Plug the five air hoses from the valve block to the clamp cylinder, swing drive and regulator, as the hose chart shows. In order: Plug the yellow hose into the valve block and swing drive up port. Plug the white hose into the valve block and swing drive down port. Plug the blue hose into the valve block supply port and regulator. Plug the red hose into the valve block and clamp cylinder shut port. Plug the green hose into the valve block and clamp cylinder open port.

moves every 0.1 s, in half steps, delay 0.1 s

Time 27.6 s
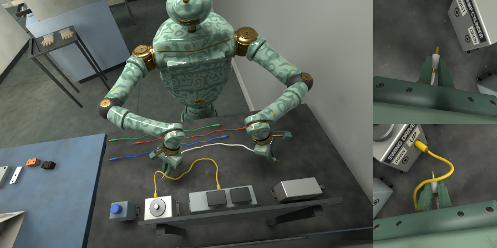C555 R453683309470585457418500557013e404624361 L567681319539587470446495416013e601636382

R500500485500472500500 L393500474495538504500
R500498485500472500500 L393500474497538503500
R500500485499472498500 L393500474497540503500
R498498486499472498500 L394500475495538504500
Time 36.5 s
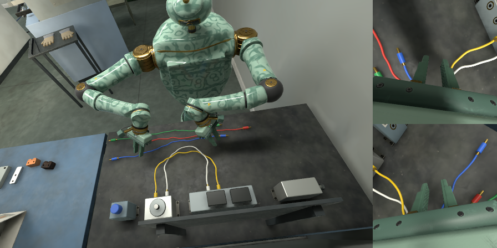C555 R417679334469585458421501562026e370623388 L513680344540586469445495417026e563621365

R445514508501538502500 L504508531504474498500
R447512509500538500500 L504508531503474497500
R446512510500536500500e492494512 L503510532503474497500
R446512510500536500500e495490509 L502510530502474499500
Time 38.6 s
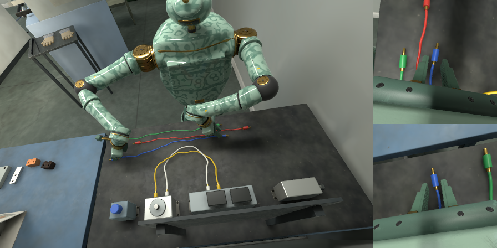C555 R380693338449585492485500599026e365625396 L520692361552585498496500400026e559619365

R493522499 L512522502
R498512501 L503514503
R499504503
R501502502
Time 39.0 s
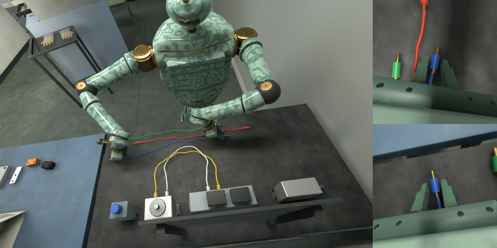C555 R378699338449585492485500599026e365626396 L524698361552585497495500400026e562625365

L500502500
R501502502500500500474 L500502500500500500474
hold
hold
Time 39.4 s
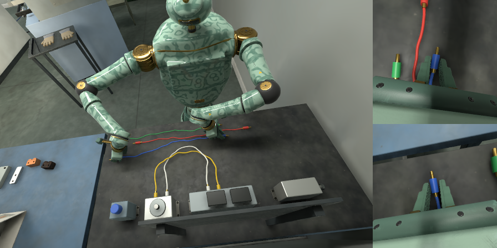C555 R378699339448585492484500599012e365626396 L524698361552585497495499400013e562625365

hold
R499500498 L500500500
R501494497500498500500 L499494498
R501486493500496500500 L499486492500504500500
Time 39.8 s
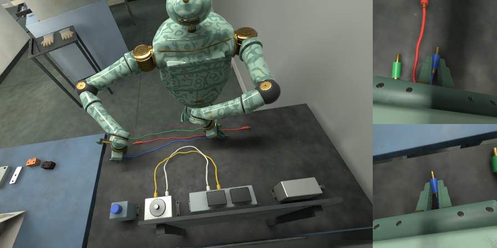C555 R378699338448585492484500599013e365626396 L524698361552585497495500400013e562625365

R503476486500488500500 L497476477499512503500
R507472475500480500500 L497472462499518503500
R510474463500474500500 L497474447497526503500
R512476451500468500500 L494478435495532504500
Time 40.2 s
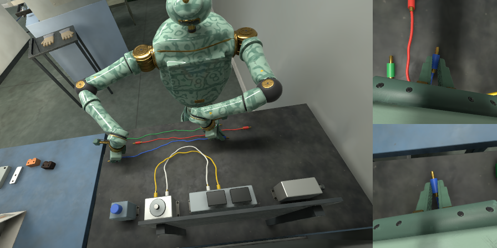C555 R379694332450585485471500596013e365625395 L523692353550586490482499402013e564622365

R513478449498464501500 L493480431495534504500e517522504
R513478449498462501500 L492478430495534504500e517528504
R512478451498464501500 L492478430495534504500
R514478451500464500500 L492480430493536505500
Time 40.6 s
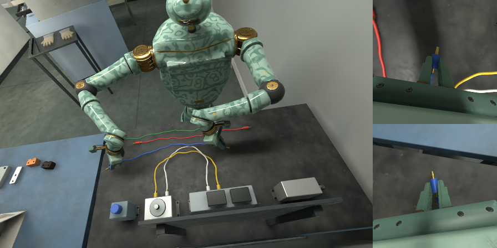C555 R382689321456585472446500584013e366625394 L521688338543587476458495409013e567627366

R514478451500464500500 L491480432493536505500
R515478453498464501500 L491480432493536505500
R515480454497464499500 L488480431493536505500
R516482456500464500500e505492491 L483480435495536504500
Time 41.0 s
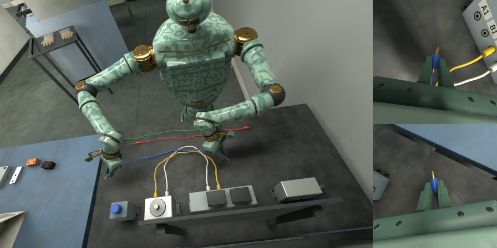C555 R385685312464585462428500569013e367624392 L519684324533587464438491422013e569632367

R525486461500462500500e505492491 L471484443495536504500
R532488467498464501500 L456490452493534505500
R537494474498464501500 L442496461493536505500
R540498477500464500500 L434498467493536505500
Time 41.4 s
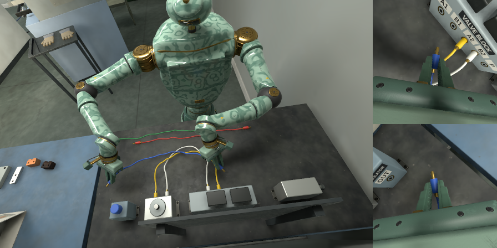C555 R391683302477585453410499544013e369624390 L510681311519586453419487443013e566637367

R543498479499462498500 L428498470494536507500
R543498479499464498500 L428500470494536507500
R542502480500464500500 L433502470494536507500
R541508478500464500500 L437506470494536507500
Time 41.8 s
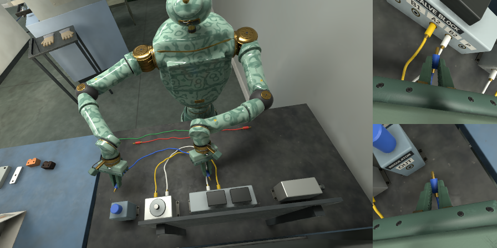C555 R399683298489585449402500521013e370624388 L497681305504585448408483464013e560638367

R534520477500466500500 L450518474496534506500
R524528479500470500500 L462528477495530504500
R515526485499476498500 L477526482495524504500
R508520492497484499500 L489520489497516503500
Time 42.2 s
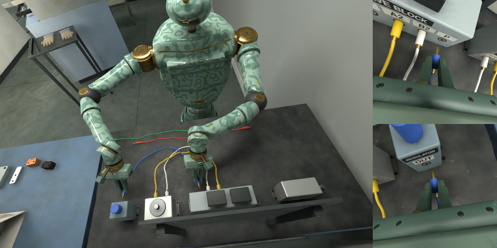C555 R406688293502586448400500497013e373627385 L488686299490584446403480487013e555641368

R504510498 L495512498
hold
hold
hold
R503498492 L501498493
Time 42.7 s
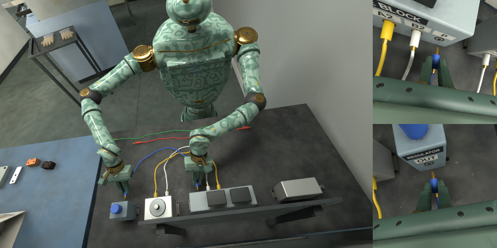C555 R407690292505585447400500492013e373628384 L487688298486583446403479492013e555642368

R506498484 L500496485
R507498482503500501500 L501496482
R503498486 L501498487
R502498490 L501498491
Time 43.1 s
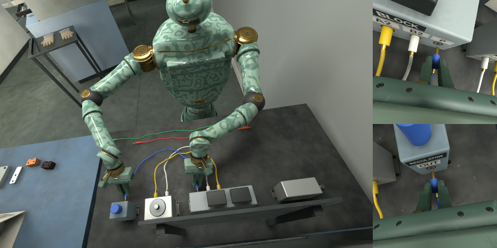C555 R408690289504585448400500492013e375628382 L487688295486583446403479491013e553642368

R499498494 L501498493
R501498493 L501498493
R502498490 L501498491
R503500486497500499500 L500498485
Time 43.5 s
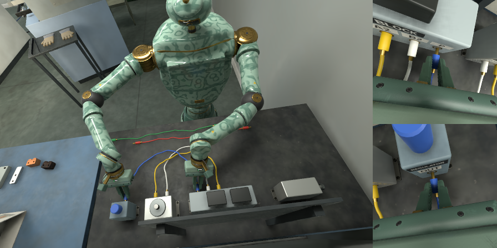C555 R408690287504586448400500492013e377629380 L487688293487584447403479491013e551641368

R503500481 L500498480496502502500
R502500475496500500500 L501498476494502502500
R502500475496500500500 L500498474494500501500
R502500473 L500498474
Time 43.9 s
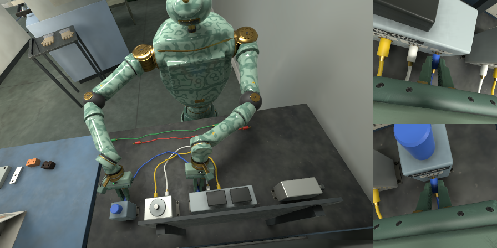C555 R408690285504585448400500492013e379629378 L488688291486583446403478492013e549641368

R504500472493500499500 L500498474
L501498476
R501500482
R502500490496500500500 L498498490
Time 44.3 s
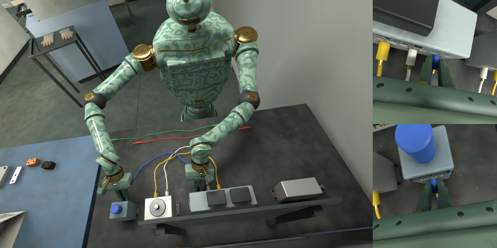C555 R408690284504585447400500492013e379630377 L488688290487583446403479491013e548640368

R501500497497500499500 L497496499496502502500
R502500504499500498500 L498496505498502501500
R501500506500500500500 L497496508500500500500
R501500506 L497496508
